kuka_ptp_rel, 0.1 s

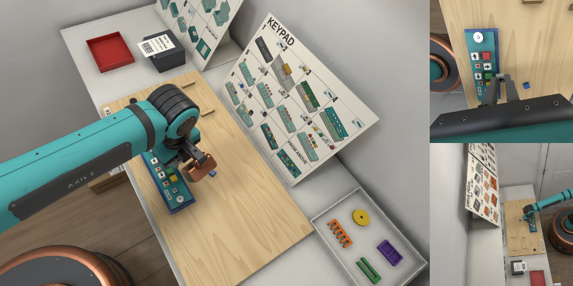R joints -10 2 100 0 78 91, 663 107 90, 1 0 -100, 99 16 1, 17. Camera 549 -165 721, 31 37 -87, 84 -54 7

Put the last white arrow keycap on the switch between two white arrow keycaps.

PTP_REL {A1 -0.79, A2 -0.97, A3 1.37, A4 -0.08, A5 -0.50, A6 3.00}
GRIP(0.0)
